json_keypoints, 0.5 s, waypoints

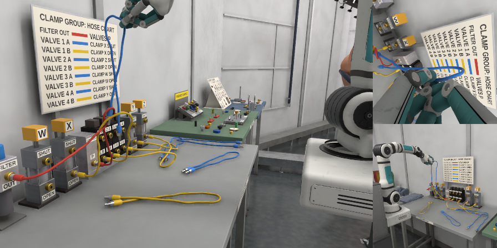R 634 155 494, 82 10 -56, 28 -93 25, 14, tips 0 -10 148, -20 7 93, 16 21 147, -5 8 146, 12 4 124. Base. Camera 159 806 393, 40 -89 -22, -91 -41 1
{"arm": {"points": [535.6, 143.6, 561.8, 629.3, 171.1, 490.0, 639.0, 139.2, 498.7], "thumb": [0.0, -9.9, 147.5], "index": [-20.0, 6.8, 93.0], "middle": [15.7, 21.2, 146.7], "ring": [-5.4, 7.7, 146.4], "little": [12.4, 3.7, 124.3]}, "base": [0.0, 0.0, 0.000]}

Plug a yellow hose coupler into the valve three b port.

{"arm": {"points": [544.7, 133.8, 571.5, 640.9, 153.4, 501.8, 646.3, 134.8, 506.9], "thumb": [0.0, -4.7, 144.6], "index": [-20.0, 6.7, 93.9], "middle": [15.3, 20.9, 146.6], "ring": [-2.3, 4.1, 143.7], "little": [12.7, 3.6, 124.0]}, "base": [0.0, 0.2, 0.000]}
